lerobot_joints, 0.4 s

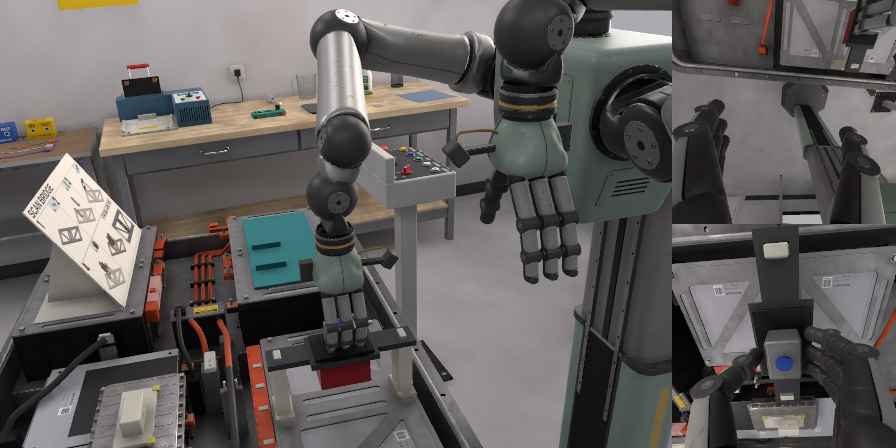R joints 108 -2 -115 90 -64 17 92, 488 63 204, 0 0 -100, 0 100 0, 47, tips 0 -33 144, 23 32 147, 0 31 147, -23 32 147. L joints 164 59 -123 143 -84 48 -104, 309 275 436, 0 -1 -100, 0 -100 1, 126, tips 0 76 145, 23 -74 147, 0 -74 147, -23 -74 147. Torso joints 918. Base. Camera 637 835 741, -18 -90 -41, -97 22 -6
{"right_j1.pos": 107.5, "right_j2.pos": -2.1, "right_j3.pos": -115.4, "right_j4.pos": 90.4, "right_j5.pos": -63.8, "right_j6.pos": 16.9, "right_j7.pos": 92.4, "right_grip.pos": 37, "right_thumb_x.pos": 0.0, "right_thumb_y.pos": -33.3, "right_thumb_z.pos": 144.4, "right_index_x.pos": 23.0, "right_index_y.pos": 31.5, "right_index_z.pos": 146.7, "right_middle_x.pos": 0.0, "right_middle_y.pos": 31.4, "right_middle_z.pos": 146.7, "right_ring_x.pos": -23.0, "right_ring_y.pos": 31.6, "right_ring_z.pos": 146.8, "left_j1.pos": 164.4, "left_j2.pos": 59.4, "left_j3.pos": -122.7, "left_j4.pos": 143.3, "left_j5.pos": -84.0, "left_j6.pos": 47.6, "left_j7.pos": -104.1, "left_grip.pos": 100, "left_thumb_x.pos": 0.0, "left_thumb_y.pos": 75.7, "left_thumb_z.pos": 144.9, "left_index_x.pos": 23.0, "left_index_y.pos": -74.0, "left_index_z.pos": 146.6, "left_middle_x.pos": 0.0, "left_middle_y.pos": -74.0, "left_middle_z.pos": 146.5, "left_ring_x.pos": -23.0, "left_ring_y.pos": -74.1, "left_ring_z.pos": 146.5, "t1.pos": 917.8, "forward.pos": 0.0, "left.pos": 0.0, "turn_left.pos": 0.0}

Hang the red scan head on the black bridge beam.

{"right_j1.pos": 111.7, "right_j2.pos": -0.9, "right_j3.pos": -112.2, "right_j4.pos": 92.1, "right_j5.pos": -66.6, "right_j6.pos": 20.5, "right_j7.pos": 92.8, "right_grip.pos": 52, "right_thumb_x.pos": 0.0, "right_thumb_y.pos": -40.3, "right_thumb_z.pos": 144.8, "right_index_x.pos": 23.0, "right_index_y.pos": 38.6, "right_index_z.pos": 146.7, "right_middle_x.pos": 0.0, "right_middle_y.pos": 38.5, "right_middle_z.pos": 146.7, "right_ring_x.pos": -23.0, "right_ring_y.pos": 38.7, "right_ring_z.pos": 146.8, "left_j1.pos": 164.4, "left_j2.pos": 59.5, "left_j3.pos": -122.6, "left_j4.pos": 143.4, "left_j5.pos": -84.0, "left_j6.pos": 47.5, "left_j7.pos": -104.0, "left_grip.pos": 100, "left_thumb_x.pos": 0.0, "left_thumb_y.pos": 75.7, "left_thumb_z.pos": 144.9, "left_index_x.pos": 23.0, "left_index_y.pos": -74.0, "left_index_z.pos": 146.6, "left_middle_x.pos": 0.0, "left_middle_y.pos": -74.0, "left_middle_z.pos": 146.6, "left_ring_x.pos": -23.0, "left_ring_y.pos": -74.0, "left_ring_z.pos": 146.5, "t1.pos": 918.4, "forward.pos": 0.0, "left.pos": -0.1, "turn_left.pos": 0.0}
